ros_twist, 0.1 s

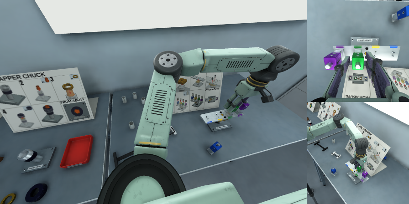R 472 -486 138, 0 0 -100, -3 100 0, 44. Base. Head -12 48. Camera 233 -17 540, 65 -14 -74, -21 -98 0

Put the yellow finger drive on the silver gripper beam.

twist: {linear: {x: 0.002, y: 0.010, z: 0.090}, angular: {x: 0.00, y: 0.00, z: 0.00}}
gripper: {position: 0.044}
cmd_vel: {linear: {x: 0.000, y: 0.000}, angular: {z: 0.00}}
head: {pan: 0.00, tilt: 0.00}
